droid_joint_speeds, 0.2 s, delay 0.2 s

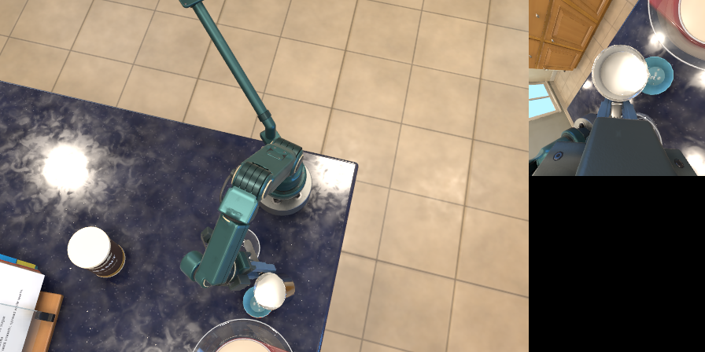R joints -32 32 92 27 80 -61, 152 176 92, -53 19 -82, 83 -7 -55, 17. Camera 250 354 1237, -17 -31 -94, -86 51 -1

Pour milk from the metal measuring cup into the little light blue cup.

[0.08, 0.13, -0.14, 0.04, 0.14, -0.07, 1.00]
